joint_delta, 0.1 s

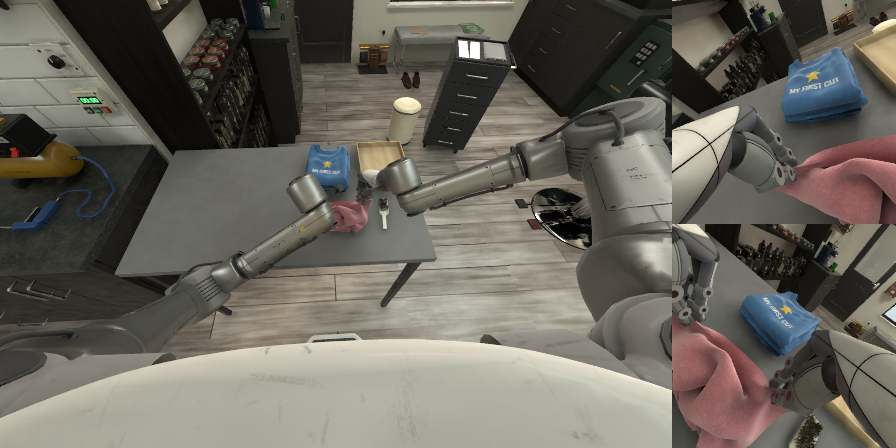R joints 72 53 -109 110 16 -40 102, 613 -122 74, -3 10 -99, 95 31 0, 0, tips 17 39 135, 28 54 136, 6 57 136, -11 52 132. L joints 28 15 -50 105 -4 -98 81, 593 56 73, 4 -9 -100, -92 -38 0, 0, tips 16 -38 135, 26 -52 135, 7 -53 136, -11 -51 132. Torso joints 818. Base. Camera 126 -5 683, 54 -3 -84, -5 -100 0

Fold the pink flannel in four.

R522508500525523487494500t503528489i494486495m500491496r500500500 L505520510530527505464501t502485495i498507498m500504498r500499500 B500500500
